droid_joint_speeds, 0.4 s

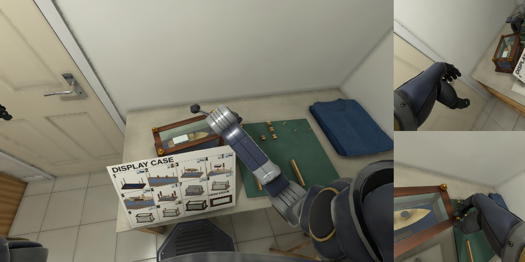R joints 34 23 -63 101 -14 -96 64, 482 -178 981, 0 0 -100, 80 -61 0, 7, tips 14 34 124, 23 55 124, 6 57 123, -10 41 57, -21 41 52. L joints 94 67 -45 101 99 -94 -28, 377 412 1259, 18 -11 -98, -85 49 -21, 66, tips 15 -6 125, 21 -87 125, 4 -87 125, -12 -88 122, -27 -89 109. Torso joints 728. Base. Head -9 56. Camera 101 -8 1577, 55 -8 -83, -15 -99 0

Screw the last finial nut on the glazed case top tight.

[-0.02, 0.02, 0.01, 0.04, 0.01, -0.05, -0.01, 0.83, -0.001, -0.021, 0.002, 0.000, 0.017, 0.000, 0.000, 0.020, 0.001, 0.000, 0.000, 0.000, 0.000, 0.000, 0.000, 0.01, -0.01, 0.00, 0.00, 0.00, 0.00, -0.01, 0.31, 0.000, 0.000, 0.000, 0.000, 0.000, 0.000, 0.000, 0.000, 0.000, 0.000, 0.000, 0.000, 0.000, 0.000, 0.000, 0.001, 0.000, 0.000, 0.000, 0.00, 0.00]
